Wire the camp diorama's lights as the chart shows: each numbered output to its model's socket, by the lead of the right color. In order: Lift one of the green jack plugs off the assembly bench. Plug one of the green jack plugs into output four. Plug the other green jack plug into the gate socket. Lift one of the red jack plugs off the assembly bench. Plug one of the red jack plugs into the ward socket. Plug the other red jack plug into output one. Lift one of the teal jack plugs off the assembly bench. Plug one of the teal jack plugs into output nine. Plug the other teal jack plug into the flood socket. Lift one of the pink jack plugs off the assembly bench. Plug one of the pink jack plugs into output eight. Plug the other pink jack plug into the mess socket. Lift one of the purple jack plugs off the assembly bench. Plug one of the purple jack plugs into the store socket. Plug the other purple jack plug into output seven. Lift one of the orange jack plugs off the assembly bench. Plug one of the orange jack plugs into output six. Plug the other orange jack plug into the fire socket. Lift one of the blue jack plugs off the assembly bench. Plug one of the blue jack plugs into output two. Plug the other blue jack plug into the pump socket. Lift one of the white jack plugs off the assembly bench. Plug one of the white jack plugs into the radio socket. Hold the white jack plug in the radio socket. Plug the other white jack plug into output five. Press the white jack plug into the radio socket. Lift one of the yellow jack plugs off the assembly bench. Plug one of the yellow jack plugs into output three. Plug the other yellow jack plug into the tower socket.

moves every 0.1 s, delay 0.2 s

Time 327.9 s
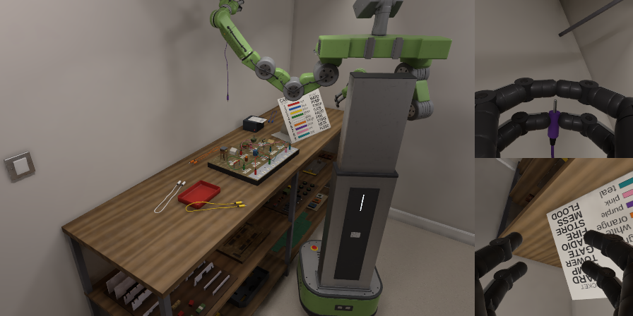C528 R668667752493582557401501487061t518460647i518537647m482537647r482463647e699653654 L500515722527466590590541488000t518507629i518496629m482490629r482512630e537590655

L553504520500508504500
L551506520500508504500
L549509519500508503500
L550510517501508503500
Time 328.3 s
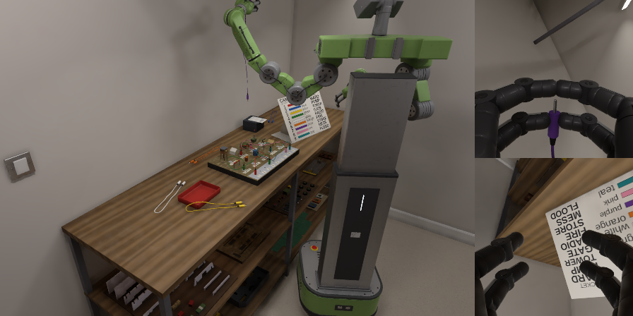C528 R668667752492582557401500486059t518462647i518537646m482537647r482463647e700653654 L523516730538467586586546479000t518507629i518496629m482490629r482512630e543597663

L551510516501508503500
L552510515501508503500
L552510514502508502500
L551511514502508502500
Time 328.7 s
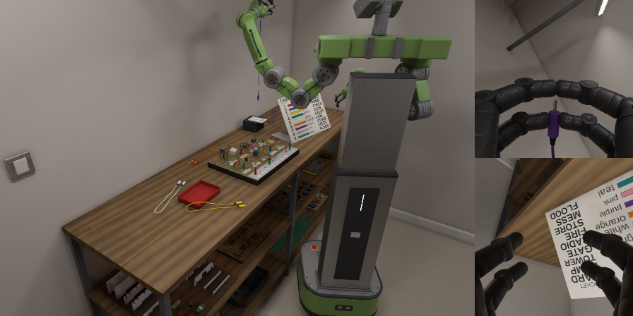C528 R668667752492582557401500486060t518462647i518538646m482538647r482462647e700653654 L544521739549468581582550471000t518507629i518496629m482490629r482512630e550605670

L551512514501508502500e525514514
L551512513501507502500
L551513512502507502500
L551513512502508501500
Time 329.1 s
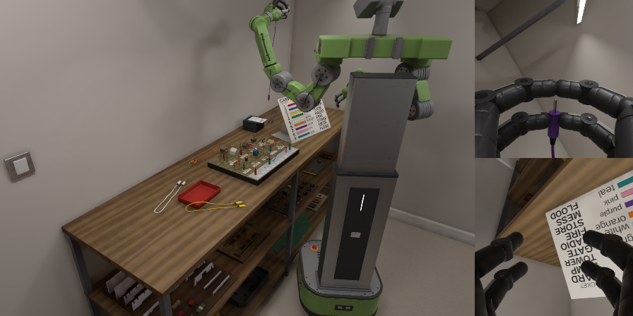C528 R668667752492582557401500486060t518462647i518538646m482538647r482462647e700653654 L566526746558467575577552463000t518507629i518496629m482490629r482512630e560613677

L552513512502508501500
L553512511502508501500
L553512510502507500500
L553512508502507500500
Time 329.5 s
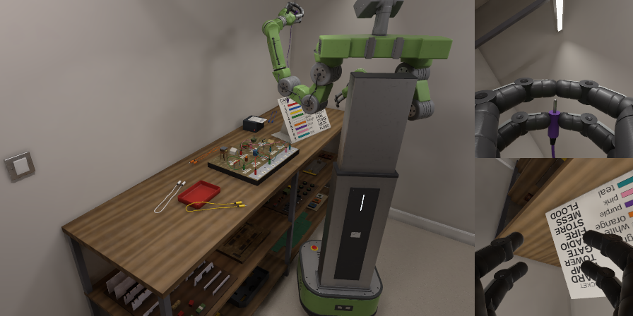C528 R668667752492582557401500486060t518462647i518538646m482538647r482462647e700653654 L589532751566465567572554457000t518507629i518496629m482490629r482512630e571620682

L553512507502507500500
L553512507502507501500
L553513507502507501500
L553513507501507500500
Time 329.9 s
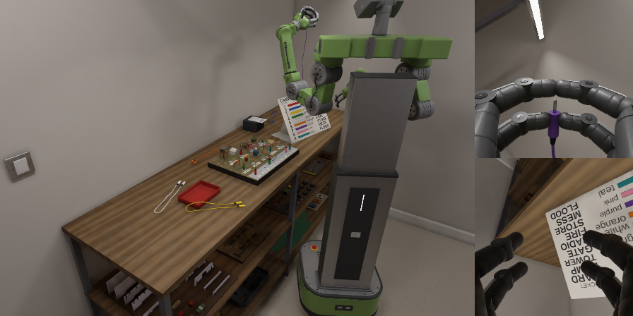C528 R668667752492582557401500486060t518462647i518538646m482538647r482462647e700653654 L608536755571463560568555452000t518507629i518496629m482490629r482512630e583627686

L554514506501506500500
L553513504501505501500
L553514503501505502500
L552515503500505502500
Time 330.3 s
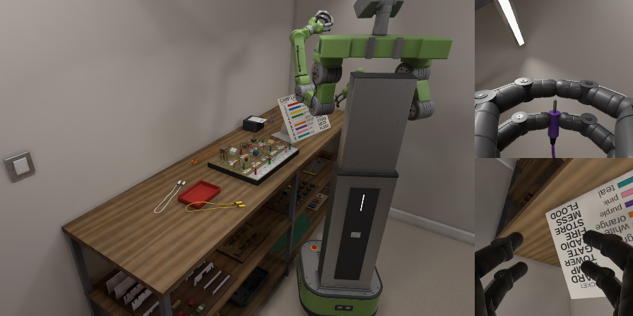C528 R668667752492582557401500486060t518462647i518538646m482538647r482462647e700653654 L634543759577462551563557447000t518507629i518496629m482490629r482512630e595632688

L552516502500505502500
L552516501501505502500
L553517499501504502500
L549516498501504503500
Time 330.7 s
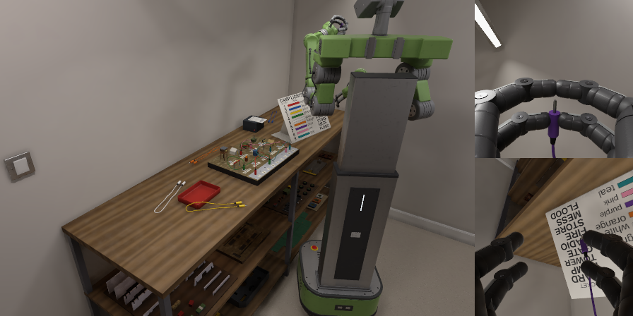C528 R668667752492582557401500486060t518462647i518538646m482538647r482462647e700653654 L657550760582463545558559443000t518507629i518496629m482490629r482512630e606636689

L530510498
L510503498
L500500499
hold
